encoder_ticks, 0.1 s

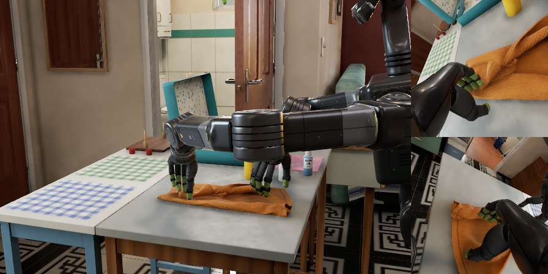R joints 85 19 -82 124 -122 71 -142, 347 84 50, 0 0 -100, 40 92 0, 78, tips 15 1 124, 21 93 126, 4 93 125, -13 94 122, -28 95 107. L joints 101 47 -99 89 110 -49 -31, 568 166 41, 0 -1 -100, -43 90 -1, 40, tips 15 -19 124, 21 -75 125, 4 -74 125, -13 -75 122, -27 -77 109. Torso joints 182. Base. Camera 73 1262 460, 37 -90 -22, -93 -37 -2
3012,2270,1117,3460,657,2851,433,78,15,1,124,21,93,126,4,93,125,-13,94,122,-28,95,107,3203,2583,919,3055,3300,1494,1692,40,15,-19,124,21,-75,125,4,-74,125,-13,-75,122,-27,-77,109,182,0,0,2048

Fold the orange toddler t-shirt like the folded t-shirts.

3012,2270,1117,3460,657,2851,433,77,15,0,124,21,93,126,4,93,125,-13,93,122,-27,95,107,3217,2589,925,3064,3301,1477,1703,42,15,-18,124,21,-75,125,4,-75,125,-13,-76,122,-27,-77,109,182,0,0,2048
